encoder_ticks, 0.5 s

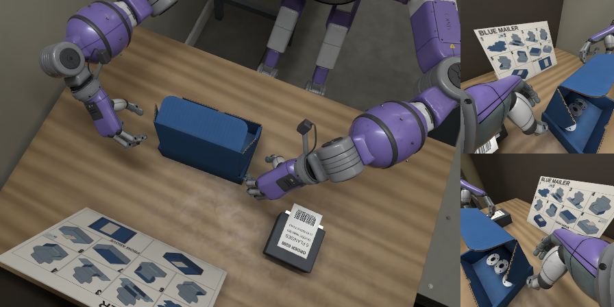R joints 105 33 -30 40 79 -95 -15, 638 -279 974, -34 40 -85, 88 44 -15, 46, tips 15 16 124, 24 77 125, 6 77 125, -10 40 66. L joints 119 30 -82 69 103 -60 24, 631 31 973, -32 -41 -85, -90 40 15, 44, tips 15 -17 125, 21 -76 125, 5 -76 125, -12 -76 121. Torso joints 364. Base. Camera 850 54 1792, -27 -12 -96, -38 92 -1
3247,2427,1708,2502,2943,966,1874,46,15,16,124,24,77,125,6,77,125,-10,40,66,3400,2389,1118,2837,3225,1365,2315,44,15,-17,125,21,-76,125,5,-76,125,-12,-76,121,364,0,0,2048

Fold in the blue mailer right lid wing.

3207,2415,1710,2582,2940,980,1921,37,15,22,124,24,73,125,6,73,125,-10,40,66,3400,2337,1104,2822,3203,1382,2347,38,15,-20,125,21,-72,125,4,-74,125,-12,-74,121,369,0,0,2048
